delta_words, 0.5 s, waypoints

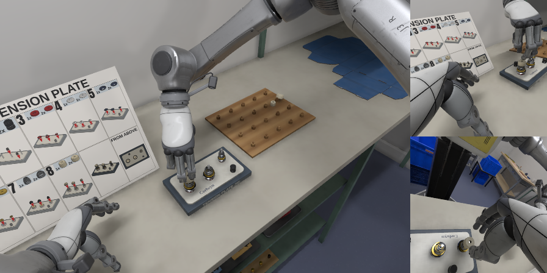R -61 490 427, 0 100 0, 3 0 -100, 35, tips 14 25 134, 26 76 136, 7 77 135, -11 44 71. L -207 523 276, 38 89 26, 31 15 -94, 104, tips 9 10 133, 25 -112 135, 6 -113 135, -11 -113 131. Base. Camera 601, -3 68 73, 100 4 0

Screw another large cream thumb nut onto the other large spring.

R right 6 away 7 cw 2 close 1t500500500i500500500m500499500r500500500 L right 0 tipaway 0
